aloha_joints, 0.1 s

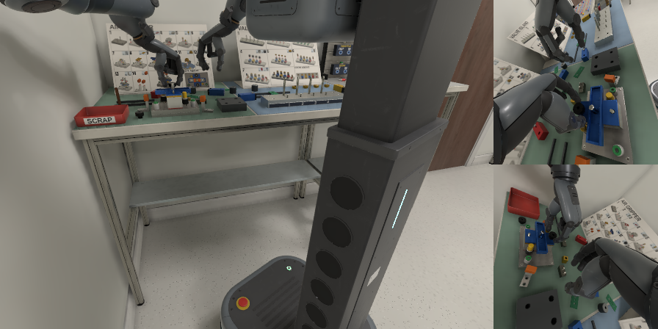R joints 93 60 -98 111 -116 43 -122, 508 -28 988, 0 1 -100, 88 47 0, 36, tips 17 20 124, 26 73 125, 6 73 125, -13 40 66. L joints 49 57 -54 103 93 -58 -34, 557 106 943, -1 1 -100, -18 98 1, 15, tips 17 -24 124, 25 -69 125, 6 -43 68, -13 -40 61. Torso joints 710. Base. Camera -278 454 1104, 68 -55 -48, -63 -78 1
[0.862, 0.994, -0.947, 1.797, 1.615, -1.011, -0.595, 0.16, 0.017, -0.024, 0.124, 0.025, -0.069, 0.125, 0.006, -0.043, 0.068, -0.013, -0.040, 0.061, 1.630, 1.053, -1.703, 1.942, -2.023, 0.744, -2.127, 0.38, 0.017, 0.020, 0.124, 0.026, 0.073, 0.125, 0.006, 0.073, 0.125, -0.013, 0.040, 0.066, 0.710, 0.000, 0.000, 0.000]

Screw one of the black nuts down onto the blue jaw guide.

[0.752, 1.053, -0.958, 1.976, 1.196, -0.878, 0.025, 0.09, 0.017, -0.029, 0.124, 0.025, -0.066, 0.125, 0.006, -0.044, 0.074, -0.013, -0.040, 0.066, 1.626, 1.049, -1.704, 1.941, -2.031, 0.743, -2.122, 0.38, 0.017, 0.021, 0.124, 0.026, 0.073, 0.125, 0.006, 0.074, 0.125, -0.013, 0.040, 0.066, 0.712, 0.000, 0.000, -0.001]
